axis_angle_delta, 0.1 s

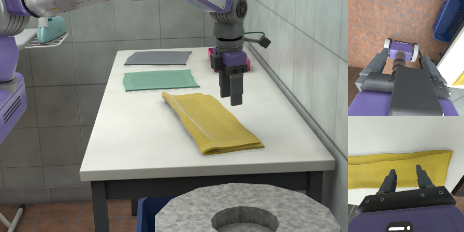R 174 -689 868, 9 -4 -100, -95 -29 -7, 53. L 429 -13 1016, 0 0 -100, 0 -100 0, 94. Camera -1184 -518 1268, 95 -2 -31, -3 -100 -3

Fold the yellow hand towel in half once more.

right position: 4.9 1.3 0.3; rotation: -0.82 0.56 -0.12 3.5; gripper: 5.4
left position: 0.0 0.0 0.0
